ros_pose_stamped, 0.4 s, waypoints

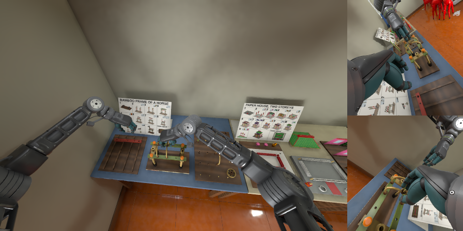R 525 69 256, 2 4 -100, -4 100 4, 24, tips 15 27 124, 24 66 125, 6 66 125, -10 40 66. L 579 306 282, 0 1 -100, -10 100 1, 36, tips 15 -21 125, 24 -72 125, 6 -72 125, -10 -40 66. Base. Camera 237 7 855, 64 6 -76, 9 -100 0
right_pose: {position: {x: 0.5252, y: 0.0687, z: 0.2562}, orientation: {x: -0.018, y: 1.000, z: 0.022, w: 0.013}}
right_gripper: {position: 0.0241}
right_thumb: {thumb_x: 0.0149, thumb_y: 0.0271, thumb_z: 0.1240}
right_index: {index_x: 0.0235, index_y: 0.0662, index_z: 0.1254}
right_middle: {middle_x: 0.0060, middle_y: 0.0663, middle_z: 0.1254}
right_ring: {ring_x: -0.0098, ring_y: 0.0404, ring_z: 0.0659}
left_pose: {position: {x: 0.5791, y: 0.3065, z: 0.2819}, orientation: {x: 0.048, y: -0.999, z: -0.003, w: 0.001}}
left_gripper: {position: 0.0362}
left_thumb: {thumb_x: 0.0149, thumb_y: -0.0212, thumb_z: 0.1247}
left_index: {index_x: 0.0240, index_y: -0.0725, index_z: 0.1253}
left_middle: {middle_x: 0.0062, middle_y: -0.0724, middle_z: 0.1253}
left_ring: {ring_x: -0.0096, ring_y: -0.0399, ring_z: 0.0658}
base: {forward: 0.0000, left: 0.0000, turn_left: 0.000}

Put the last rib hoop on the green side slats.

right_pose: {position: {x: 0.5291, y: 0.0428, z: 0.2960}, orientation: {x: -0.016, y: 1.000, z: 0.022, w: 0.013}}
right_gripper: {position: 0.0239}
right_thumb: {thumb_x: 0.0148, thumb_y: 0.0273, thumb_z: 0.1240}
right_index: {index_x: 0.0235, index_y: 0.0668, index_z: 0.1254}
right_middle: {middle_x: 0.0060, middle_y: 0.0661, middle_z: 0.1255}
right_ring: {ring_x: -0.0098, ring_y: 0.0404, ring_z: 0.0661}
left_pose: {position: {x: 0.5790, y: 0.3065, z: 0.2821}, orientation: {x: 0.048, y: -0.999, z: -0.003, w: 0.001}}
left_gripper: {position: 0.0361}
left_thumb: {thumb_x: 0.0150, thumb_y: -0.0212, thumb_z: 0.1247}
left_middle: {middle_x: 0.0062, middle_y: -0.0720, middle_z: 0.1252}
left_ring: {ring_x: -0.0097, ring_y: -0.0400, ring_z: 0.0653}
